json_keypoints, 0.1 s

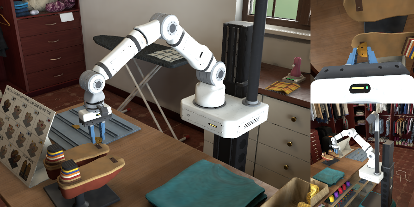R 711 -1 171, 0 -1 -100, 99 -11 0, 28. Base. Camera 1305 980 806, -61 -68 -41, -74 68 -2
{"arm": {"points": [711.9, 0.1, 291.4, 687.5, 1.8, 171.4, 735.4, -3.3, 171.3]}, "base": [0.0, 0.0, 0.000]}

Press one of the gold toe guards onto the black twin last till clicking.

{"arm": {"points": [712.1, -0.3, 290.9, 701.7, 0.0, 171.0, 721.6, -2.2, 170.9]}}
